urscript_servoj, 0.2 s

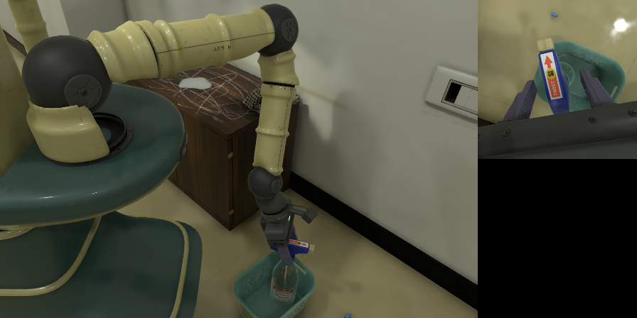R joints -41 87 -18 115 -3 -34 58, 430 102 226, 33 -9 -94, -24 -97 0, 66. Torso joints 330. Camera 312 -465 973, -2 78 -63, 100 2 0
servoj([-0.7124, 1.5217, -0.3112, 2.0154, -0.0437, -0.5919, 1.0087])
rq_move(102)
set_torso([0.330])

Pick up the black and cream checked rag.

servoj([-0.7129, 1.4921, -0.3129, 2.0476, -0.0485, -0.5959, 1.0042])
